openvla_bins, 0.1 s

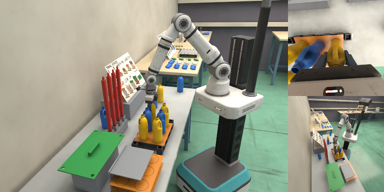R 49 91 1440, 4 90 43, 30 -43 85, 54. Base. Camera 868, -5 -90 -43

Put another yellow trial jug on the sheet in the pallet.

127 129 129 128 128 128 116 128 128 128
